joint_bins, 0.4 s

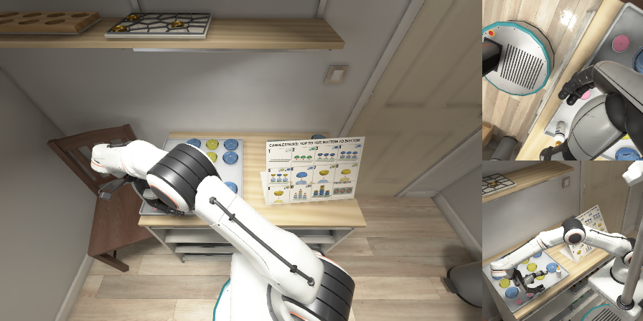R joints -58 53 67 -50 114 -55, 358 383 150, -18 -94 -29, 6 29 -96, 97, tips 21 7 177, 33 125 178, 9 125 178, -14 57 93, -30 56 85. Torso joints 586. Base. Head 0 50. Camera 18 159 828, 64 0 -77, 0 -100 0

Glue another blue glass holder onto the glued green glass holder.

134 132 113 134 133 148 182 128 128 128 128 128 128 128 128 128 128 128 128 128 128 128 128 128 128 128 128 128
